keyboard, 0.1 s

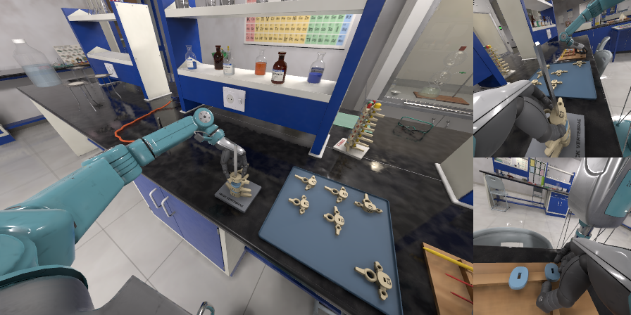R 529 515 -5, 19 90 -39, -90 0 -45, 28, tips 16 17 106, 16 77 107, 6 43 74. L -4 411 399, 5 89 -46, -100 2 -7, 21, tips 15 -21 124, 15 -71 125, 7 -45 63. Base. Head 23 40. Camera 528, 0 64 77, 100 0 0

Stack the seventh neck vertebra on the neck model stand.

L> f6 x15
